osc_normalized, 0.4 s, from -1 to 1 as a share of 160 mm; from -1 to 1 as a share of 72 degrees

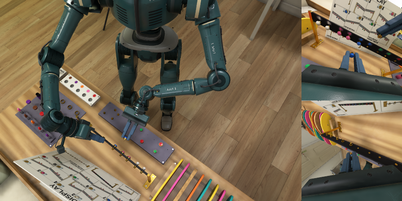R 551 -98 173, -3 63 -77, -18 -77 -62, 6. L 499 -10 109, 85 -32 -42, -28 -95 14, 15. Base. Camera 808 174 1037, -47 -10 -88, -16 99 -3

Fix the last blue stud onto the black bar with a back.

[0.105, 0.005, -0.157, 0.105, 0.147, -0.030, 0.89, 0.045, -0.259, 0.028, -0.034, -0.288, -0.108, 1.00, 0.000, 0.000, 0.000]
